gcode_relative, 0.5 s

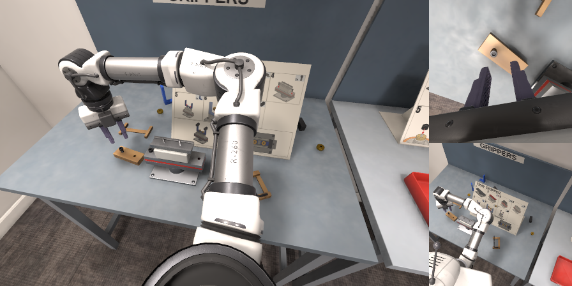R 693 265 95, 0 -1 -100, 45 -89 1, 30. Base. Camera 249 -5 527, 67 -5 -74, -7 -100 0

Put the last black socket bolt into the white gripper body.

G91 G1 X6.8 Y11.8 Z-29.8 A0.2 B0.3 C-9.6 S29.7
